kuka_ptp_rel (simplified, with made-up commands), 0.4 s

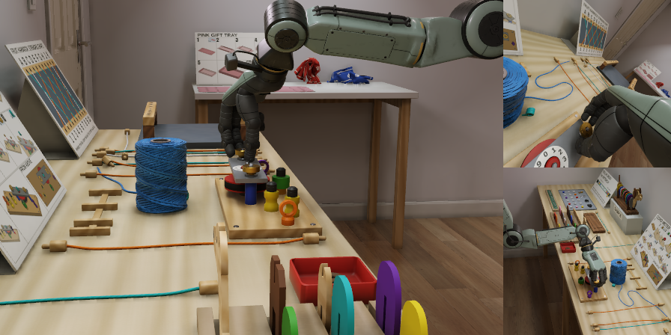R joints -10 13 84 -34 -83 68, 626 -8 83, -1 0 -100, 53 -85 0, 36, tips 19 29 148, 31 84 150, 8 84 149, -13 49 80. Torso joints 782. Camera 514 1228 318, 7 -97 -21, -100 -8 1

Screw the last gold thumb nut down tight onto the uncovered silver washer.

PTP_REL {A1 5.85, A2 -5.80, A3 7.72, A4 13.54, A5 14.20, A6 -32.14}
GRIP(36.7)
